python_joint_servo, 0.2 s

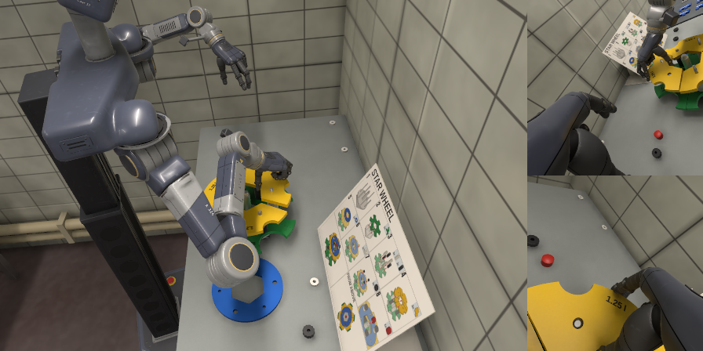R joints 59 53 -103 129 24 -79 55, 382 -97 152, 1 5 -100, 96 26 2, 78, tips 14 -1 125, 24 93 128, 6 92 125, -10 43 56, -19 36 59. L joints 90 82 -75 116 119 -67 -39, 371 226 313, 9 -19 -98, -46 86 -21, 96, tips 15 9 124, 24 -103 125, 7 -103 125, -10 -40 66, -21 -39 60. Torso joints 692. Base. Camera 164 -907 974, 17 70 -69, 95 -30 -7
right.servo_j([1.027, 0.931, -1.802, 2.243, 0.418, -1.373, 0.954])
right.gripper.move(0.078)
right.move_thumb(0.014, -0.001, 0.125)
right.move_index(0.024, 0.093, 0.128)
right.move_middle(0.006, 0.092, 0.125)
right.move_ring(-0.010, 0.043, 0.056)
right.move_little(-0.019, 0.036, 0.059)
left.servo_j([1.579, 1.433, -1.314, 2.027, 2.083, -1.176, -0.684])
left.gripper.move(0.096)
left.move_thumb(0.015, 0.009, 0.124)
left.move_index(0.024, -0.103, 0.125)
left.move_middle(0.007, -0.103, 0.125)
left.move_ring(-0.010, -0.040, 0.066)
left.move_little(-0.021, -0.039, 0.060)
torso.move(0.692)
base.move(0.000, 0.000, 0.000)

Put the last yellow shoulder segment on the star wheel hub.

right.servo_j([1.048, 0.917, -1.844, 2.222, 0.386, -1.338, 0.953])
right.gripper.move(0.064)
right.move_thumb(0.017, 0.042, 0.121)
right.move_index(0.022, 0.080, 0.129)
right.move_middle(0.006, 0.071, 0.122)
right.move_ring(-0.011, 0.043, 0.056)
right.move_little(-0.018, 0.037, 0.059)
left.servo_j([1.577, 1.433, -1.315, 2.025, 2.083, -1.176, -0.684])
left.move_index(0.023, -0.103, 0.126)
left.move_middle(0.007, -0.104, 0.125)
left.move_ring(-0.010, -0.041, 0.066)
